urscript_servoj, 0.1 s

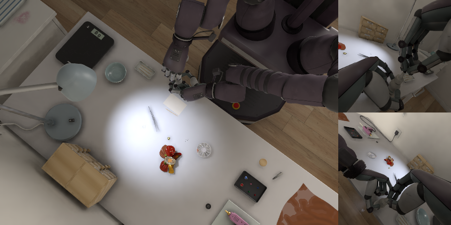R joints 26 -6 27 145 -34 7 10, 451 -241 129, 0 -1 -100, 95 30 0, 0, tips 15 34 139, 21 48 141, 4 50 140, -12 44 136, -28 46 121. L joints -15 53 23 125 -11 -40 38, 451 -251 52, -20 -86 -47, -97 22 0, 13, tips 16 -21 122, 16 -60 123, 7 -38 65, -9 -36 58, -23 -36 51. Torso joints 405. Camera 735 -71 1034, -15 -11 -98, -61 79 0
servoj([0.4618, -0.1102, 0.4671, 2.5246, -0.5971, 0.1254, 0.1680]) # right
rq_move(255) # right
set_thumb([0.015, 0.034, 0.139]) # right
set_index([0.021, 0.048, 0.141]) # right
set_middle([0.004, 0.050, 0.140]) # right
set_ring([-0.012, 0.044, 0.136]) # right
set_little([-0.028, 0.046, 0.121]) # right
servoj([-0.2693, 0.9210, 0.4100, 2.1807, -0.1892, -0.7039, 0.6548]) # left
rq_move(226) # left
set_thumb([0.016, -0.021, 0.122]) # left
set_index([0.016, -0.060, 0.123]) # left
set_middle([0.007, -0.038, 0.065]) # left
set_ring([-0.009, -0.036, 0.058]) # left
set_little([-0.023, -0.036, 0.051]) # left
set_torso([0.405])

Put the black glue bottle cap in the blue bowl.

servoj([0.4271, -0.1179, 0.4410, 2.5162, -0.5536, 0.1426, 0.1312]) # right
set_thumb([0.015, 0.038, 0.139]) # right
set_index([0.021, 0.044, 0.140]) # right
set_middle([0.004, 0.047, 0.140]) # right
set_ring([-0.012, 0.043, 0.136]) # right
set_little([-0.028, 0.045, 0.121]) # right
servoj([-0.2690, 0.9204, 0.4100, 2.1809, -0.1892, -0.7028, 0.6554]) # left
rq_move(255) # left
set_thumb([0.016, -0.030, 0.119]) # left
set_index([0.018, -0.047, 0.116]) # left
set_ring([-0.009, -0.037, 0.058]) # left
